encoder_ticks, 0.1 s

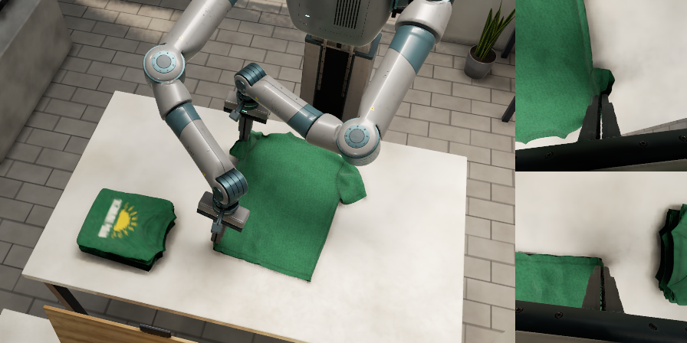R joints 77 16 -105 72 73 -74 63, 698 -112 42, 10 -15 -98, -2 -99 15, 3. L joints 67 -3 -97 107 64 -87 116, 372 -163 89, 1 -8 -100, 7 -99 8, 4. Torso joints 808. Base. Camera 1282 241 1405, -51 -20 -84, -37 93 0
2928,2226,855,2871,2882,1209,2768,3,2809,2014,943,3270,2775,1056,3364,4,808,0,0,2048

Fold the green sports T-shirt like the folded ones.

2938,2180,839,2840,2877,1160,2787,4,2817,2071,957,3345,2771,1063,3363,5,808,0,0,2048
